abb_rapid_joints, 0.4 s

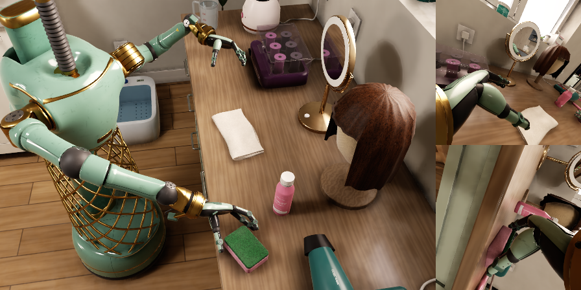R joints 101 4 44 51 24 9 -142, 648 -43 22, 84 -26 -47, 29 96 0, 81, tips 13 -10 103, 18 89 104, 3 90 105. L joints 138 136 84 122 101 62 -124, 309 386 136, 66 -67 -35, -71 -71 1, 81, tips 13 9 104, 18 -85 106, 3 -87 105. Torso joints 507. Camera 893 -435 866, -41 53 -74, 80 60 -1
T_ROB_R: MoveAbsJ [101.4,4.2,43.7,51.4,23.9,9.1,-141.6], vmax, fine, tool0;
T_ROB_R: g_MoveTo 80.6;
T_ROB_R: Set_thumb [12.6,-10.4,103.3];
T_ROB_R: Set_index [17.8,89.0,104.3];
T_ROB_R: Set_middle [3.4,89.6,105.3];
T_ROB_L: MoveAbsJ [138.0,136.4,84.4,122.0,100.8,62.2,-123.8], vmax, fine, tool0;
T_ROB_L: g_MoveTo 80.6;
T_ROB_L: Set_thumb [12.6,8.6,103.8];
T_ROB_L: Set_index [17.7,-85.2,105.5];
T_ROB_L: Set_middle [3.1,-87.3,105.3];
Set_torso [507.5];

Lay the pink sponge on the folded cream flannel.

T_ROB_R: MoveAbsJ [98.7,3.3,44.6,46.7,22.6,7.4,-142.0], vmax, fine, tool0;
T_ROB_R: Set_thumb [12.6,-10.3,103.3];
T_ROB_L: MoveAbsJ [138.0,136.5,84.4,122.0,100.8,62.2,-123.9], vmax, fine, tool0;
T_ROB_L: Set_thumb [12.6,8.8,103.7];
T_ROB_L: Set_index [17.8,-86.9,105.1];
T_ROB_L: Set_middle [3.2,-88.1,104.5];
